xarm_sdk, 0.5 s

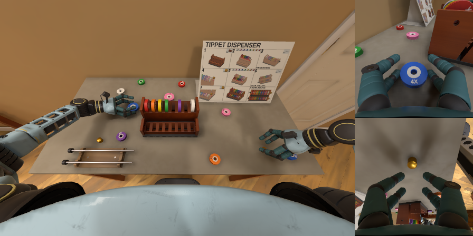R 285 -372 56, 15 39 -91, -94 35 0, 35, tips 19 -26 131, 19 25 131, -19 26 131, -19 -26 131. L 518 245 34, 32 -89 -32, -94 -34 0, 54, tips 19 35 131, 19 -35 131, -19 -36 131, -19 37 131. Base. Head 0 58. Camera 121 0 540, 53 0 -85, 0 -100 0
right.set_servo_cartesian([285.1, -372.0, 56.3, 180.0, 24.9, -110.3])
right.set_gripper_position(264)
right.move_thumb(18.6, -25.5, 130.7)
right.move_index(18.6, 25.4, 131.2)
right.move_middle(-18.6, 25.6, 131.2)
right.move_ring(-18.6, -25.7, 131.0)
left.set_servo_cartesian([518.2, 244.9, 33.5, 179.9, -71.2, -69.9])
left.set_gripper_position(407)
left.move_thumb(18.6, 34.8, 131.0)
left.move_index(18.6, -34.9, 130.7)
left.move_middle(-18.6, -36.5, 130.9)
left.move_ring(-18.6, 36.7, 131.2)
base.move(0.0, 0.0, 0.0)
head.move(0.1, 58.1)

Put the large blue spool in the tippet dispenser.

right.set_servo_cartesian([284.9, -372.1, 56.3, 180.0, 24.9, -110.3])
right.set_gripper_position(269)
right.move_thumb(18.5, -25.6, 130.7)
right.move_index(18.6, 25.7, 131.3)
right.move_middle(-18.6, 25.4, 131.1)
right.move_ring(-18.6, -25.4, 131.5)
left.set_servo_cartesian([517.6, 244.3, 49.1, 179.7, -71.3, -69.8])
left.set_gripper_position(411)
left.move_thumb(18.6, 35.1, 131.0)
left.move_index(18.6, -35.3, 130.8)
left.move_middle(-18.6, -31.4, 130.9)
left.move_ring(-18.6, 31.5, 130.8)
base.move(-0.1, -0.1, 0.0)
